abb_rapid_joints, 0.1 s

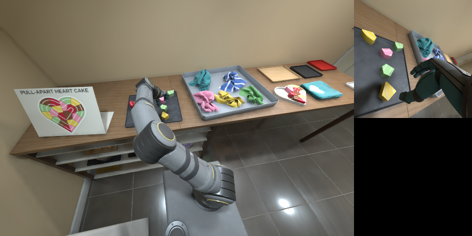R joints -69 47 -63 84 9 54 62, 550 144 160, -1 -1 -100, 71 -71 0, 50, tips 12 8 105, 17 70 106, 4 71 106. Torso joints 562. Base. Head -10 52. Camera 14 146 677, 61 -11 -79, -17 -98 0
MoveAbsJ [-68.8,46.8,-63.4,83.8,8.8,53.7,61.9], vmax, fine, tool0;
g_MoveTo 49.6;
Set_thumb [12.5,8.3,104.6];
Set_index [17.4,70.3,105.6];
Set_middle [3.9,70.8,105.8];
Set_torso [562.1];
Set_base [0.0,0.0,0.0];
Set_head [-10.1,51.9];

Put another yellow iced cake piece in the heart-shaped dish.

MoveAbsJ [-68.3,49.2,-61.5,86.9,10.1,48.8,63.2], vmax, fine, tool0;
g_MoveTo 50.0;
Set_thumb [12.6,8.1,104.6];
Set_index [17.4,70.5,105.6];
Set_middle [3.9,71.0,105.8];
